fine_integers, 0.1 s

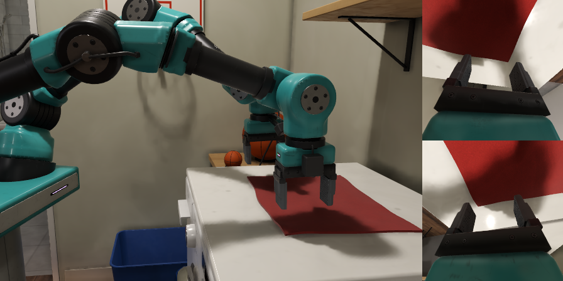R 833 -131 911, 5 2 -100, 96 29 5, 76. L 747 149 913, 5 1 -100, -96 -29 -5, 76. Camera 777 -784 1156, -18 96 -21, 98 18 1
83285,-13114,91122,18562,25004,665,7600,74683,14886,91323,-24885,18529,-519,7600

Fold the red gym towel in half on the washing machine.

83214,-13233,91021,18591,24973,667,7600,74585,14864,91123,-24903,18507,-526,7600
